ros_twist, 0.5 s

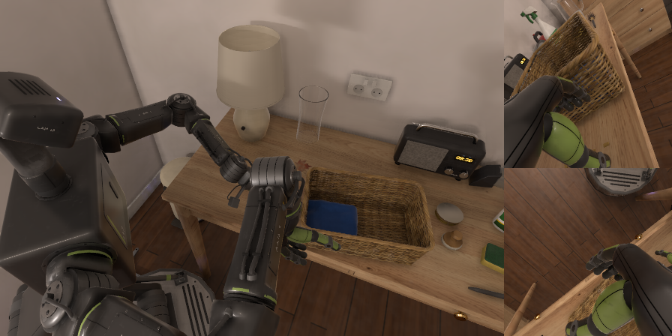R 479 -276 290, 68 -45 -59, -48 33 -81, 79, tips 14 0 124, 21 94 126, 4 94 125, -13 95 122, -27 94 107. L 528 -30 64, 21 -14 -97, -80 54 -25, 80, tips 15 1 124, 21 -94 126, 4 -94 125, -13 -94 122, -28 -95 107. Camera 263 -506 863, 23 64 -73, 93 -36 -3

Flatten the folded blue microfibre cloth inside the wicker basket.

right_twist: {linear: {x: 0.000, y: 0.000, z: 0.000}, angular: {x: 0.00, y: 0.00, z: 0.00}}
right_gripper: {position: 0.080}
right_thumb: {thumb_x: 0.000, thumb_y: 0.000, thumb_z: 0.000}
right_index: {index_x: 0.000, index_y: 0.000, index_z: 0.000}
right_middle: {middle_x: 0.000, middle_y: 0.000, middle_z: 0.000}
right_ring: {ring_x: 0.000, ring_y: 0.000, ring_z: 0.000}
right_little: {little_x: 0.000, little_y: 0.000, little_z: 0.000}
left_twist: {linear: {x: 0.034, y: -0.015, z: 0.001}, angular: {x: -0.01, y: -0.01, z: 0.00}}
left_gripper: {position: 0.080}
left_thumb: {thumb_x: 0.000, thumb_y: 0.000, thumb_z: 0.000}
left_index: {index_x: 0.000, index_y: 0.000, index_z: 0.000}
left_middle: {middle_x: 0.000, middle_y: 0.000, middle_z: 0.000}
left_ring: {ring_x: 0.000, ring_y: 0.000, ring_z: 0.000}
left_little: {little_x: 0.000, little_y: 0.000, little_z: 0.000}
